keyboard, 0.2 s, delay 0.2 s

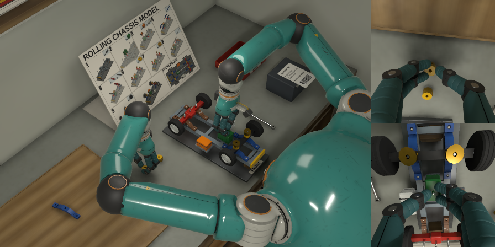R 112 1204 1071, -1 100 0, -62 -1 -79, 5, tips 0 -11 145, 12 10 147, -12 11 147. L -145 1284 987, 0 100 0, -78 0 62, 8, tips 0 12 145, 12 -11 146, -12 -14 146. Base. Camera 1315, -1 74 67, 100 1 0

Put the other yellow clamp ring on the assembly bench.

R> z10 L> z8 thumb 0 3 0 index 0 -4 0 middle 0 -3 0
